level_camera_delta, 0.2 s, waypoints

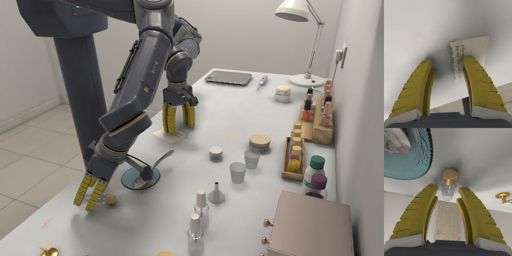R -258 457 532, -50 87 7, -15 0 -99, 45. L -57 473 898, 0 100 0, -76 0 -65, 67. Camera 481, -1 47 88, 100 3 0

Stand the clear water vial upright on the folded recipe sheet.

R506502499502500515499 L500502500500500500499
